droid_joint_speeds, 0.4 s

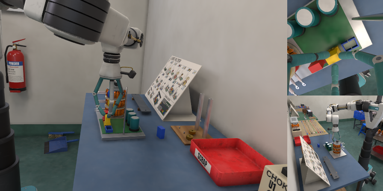R joints 65 66 -79 117 -104 82 35, 392 -233 68, 0 5 -100, -96 -29 -2, 21, tips 0 -19 198, 13 7 198, -15 8 199. Torso joints 411. Base. Camera 97 -971 373, 50 82 -27, 86 -50 9

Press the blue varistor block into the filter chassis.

[0.20, -0.32, 0.14, -0.48, 0.12, 0.28, 0.40, 0.62, 0.000, -0.044, 0.003, 0.045, 0.025, 0.004, -0.041, 0.024, 0.003, 0.000, 0.000, 0.000, 0.000]
